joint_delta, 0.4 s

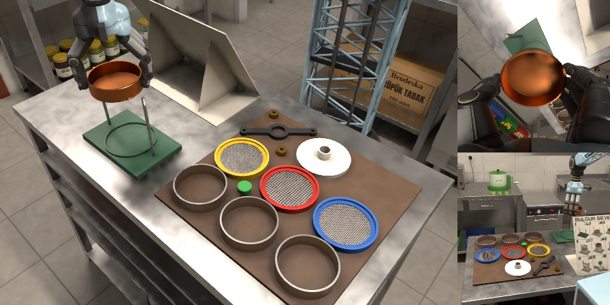R joints 24 61 17 57 -17 64 -146, 908 -249 217, 0 0 -100, -75 67 0, 117, tips 0 -72 176, 30 62 178, 0 69 178, -30 62 178. Torso joints 667. Base. Camera 1411 392 718, -60 -40 -69, -55 84 -1

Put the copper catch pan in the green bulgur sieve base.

R497554490505490438506486t500518501i500488500m500491501r500490500 B500500500
